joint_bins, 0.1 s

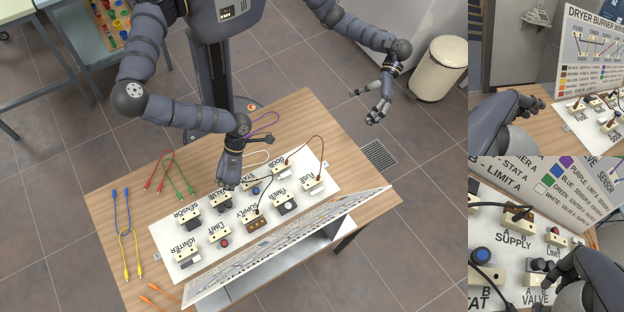R joints 92 39 -122 105 52 -82 105, 516 -264 68, -19 -20 -96, 84 -53 -6, 9, tips 15 30 124, 15 64 125, 6 43 74, -10 40 66, -21 39 60. L joints 17 31 2 88 88 -74 -1, 539 236 140, -15 -79 -59, -96 25 -9, 96, tips 15 12 123, 21 -106 124, 4 -106 125, -13 -107 122, -28 -104 102. Torso joints 766. Camera 941 -442 1131, -42 20 -89, 51 86 -4

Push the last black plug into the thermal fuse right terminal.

125 119 127 123 132 116 132 25 128 128 128 128 128 128 128 128 128 128 128 128 128 128 128 128 128 128 128 128 128 128 255 128 128 128 128 128 128 128 128 128 128 128 128 128 128 128 128
